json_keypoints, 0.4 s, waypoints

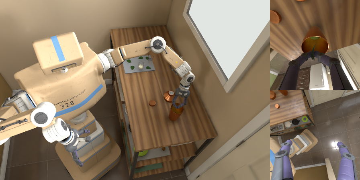R 386 -127 1271, 11 28 -95, 70 -71 -13, 126, tips 0 -74 146, 0 74 147. L 444 522 1033, 21 -26 -94, 78 62 0, 0, tips 0 4 145, 0 -10 146. Base. Camera 748 -217 2182, -41 42 -81, 65 76 7
{"right": {"points": [372.4, -160.9, 1385.5, 334.8, -75.7, 1280.3, 436.7, -178.7, 1261.9], "thumb": [0.0, -74.4, 146.1], "index": [0.0, 73.6, 146.7]}, "left": {"points": [418.5, 554.2, 1146.1, 451.8, 528.7, 1033.2, 436.1, 516.3, 1033.1], "thumb": [0.0, 3.7, 145.4], "index": [0.0, -9.6, 146.0]}, "base": [0.0, 0.0, 0.000]}

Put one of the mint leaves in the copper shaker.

{"right": {"points": [372.1, -161.2, 1385.5, 334.7, -75.9, 1280.3, 436.6, -178.9, 1262.0]}, "left": {"points": [418.6, 554.1, 1146.1, 454.4, 530.5, 1033.2, 433.7, 514.1, 1033.2], "thumb": [0.0, 9.6, 146.0], "index": [0.0, -15.2, 146.4]}, "base": [0.1, 0.0, 0.000]}
